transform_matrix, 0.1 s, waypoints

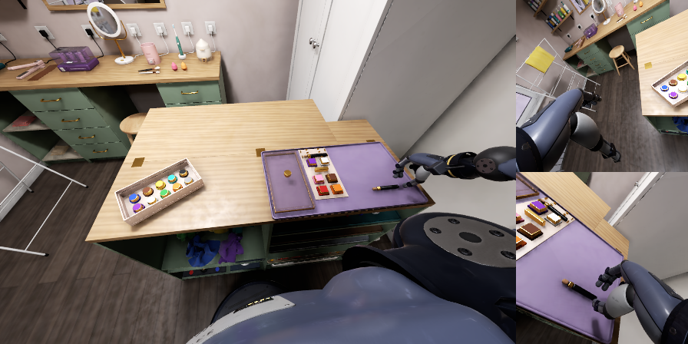R 260 -602 60, 0 0 -100, 96 -29 0, 23, tips 15 28 124, 24 66 126, 6 66 125, -10 40 66, -21 39 59. L 381 421 309, 0 0 -100, -97 -26 0, 96, tips 15 12 123, 21 -106 124, 4 -106 125, -13 -107 122, -28 -104 102. Camera 120 -28 531, 58 -23 -78, -37 -93 0
right matrix: 0.289 0.957 -0.001 0.260 0.957 -0.289 0.002 -0.602 0.001 -0.001 -1.000 0.060; gripper: 0.023; thumb: 0.015 0.028 0.124; index: 0.024 0.066 0.126; middle: 0.006 0.066 0.125; ring: -0.010 0.040 0.066; little: -0.021 0.039 0.059
left matrix: 0.260 -0.966 0.004 0.381 -0.966 -0.260 0.000 0.421 0.001 -0.004 -1.000 0.309; gripper: 0.096; thumb: 0.015 0.012 0.123; index: 0.021 -0.106 0.124; middle: 0.004 -0.106 0.125; ring: -0.013 -0.107 0.122; little: -0.028 -0.104 0.102

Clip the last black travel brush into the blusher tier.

right matrix: 0.296 0.955 0.001 0.259 0.955 -0.296 -0.001 -0.602 -0.001 0.001 -1.000 0.061; gripper: 0.022; index: 0.024 0.065 0.126; middle: 0.006 0.064 0.125; ring: -0.010 0.040 0.065; little: -0.021 0.039 0.058
left matrix: 0.252 -0.968 -0.001 0.380 -0.968 -0.252 0.001 0.421 -0.001 0.000 -1.000 0.309
